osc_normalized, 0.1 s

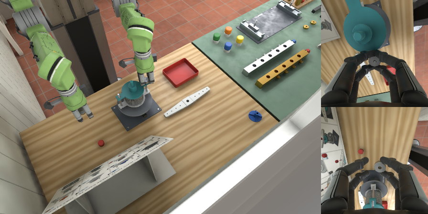R 502 -219 168, 0 1 -100, -100 1 0, 25, tips 18 -21 147, 18 21 147, -18 21 147, -18 -21 146. L 514 60 173, 0 0 -100, -94 34 0, 0, tips 20 4 144, 18 -4 145, -18 -4 145, -18 3 145. Base. Camera 1017 -221 901, -42 30 -85, 58 81 0

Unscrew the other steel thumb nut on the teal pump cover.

[0.000, 0.000, 0.000, 0.000, 0.000, 0.000, 0.60, 0.000, 0.000, 0.000, 0.000, 0.000, 0.000, 0.000, -0.004, -0.006, 0.000, 0.000, 0.000, 0.002, -0.002, 0.000, 0.001, 0.002, 0.180, 1.00, 0.000, 0.000, 0.000, 0.000, 0.000, 0.000, 0.000, 0.000, 0.000, 0.000, 0.000, 0.000, 0.000, 0.000, 0.000]
